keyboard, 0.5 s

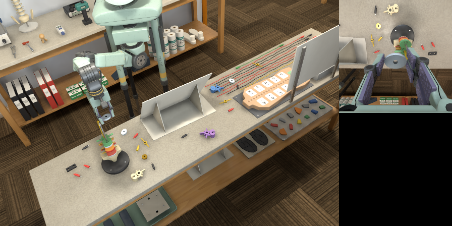R -392 930 927, 1 100 0, -86 1 -52, 44. Base. Camera 2039, -8 71 70, 99 11 0

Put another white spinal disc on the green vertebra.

> a32 f10 s13 x3
